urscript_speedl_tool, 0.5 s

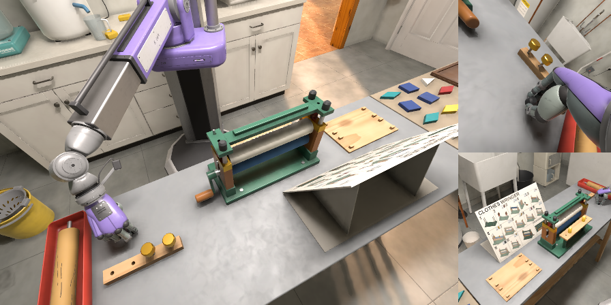R -324 567 214, 0 100 0, 64 0 -77, 12, tips 15 31 122, 24 58 122, 6 59 123, -9 30 74, -17 31 65. Base. Camera 586, -6 76 65, 100 7 0

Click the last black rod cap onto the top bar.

speedl(in_tool([0.000, -0.001, -0.022, 0.00, 0.00, 0.00]), a=5)
rq_move(255)
set_thumb([0.000, 0.002, -0.002])
set_index([0.000, -0.002, -0.002])
set_middle([0.000, 0.000, 0.000])
set_ring([0.001, -0.003, -0.010])
set_little([0.000, -0.002, -0.008])
set_base([0.000, 0.000, 0.000])
